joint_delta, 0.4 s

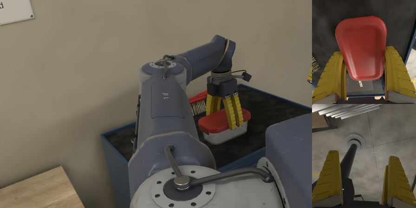R joints 107 33 -74 120 -113 131 -145, 429 -124 1255, 0 0 -100, 16 -99 0, 110. L joints 91 7 -98 43 -116 102 -57, 782 83 1015, 1 0 -100, -88 -48 -1, 94. Camera -229 235 1541, 92 6 -39, 0 -99 -14

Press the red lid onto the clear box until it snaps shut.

R500500499499500500499500 L490499500495500492500480
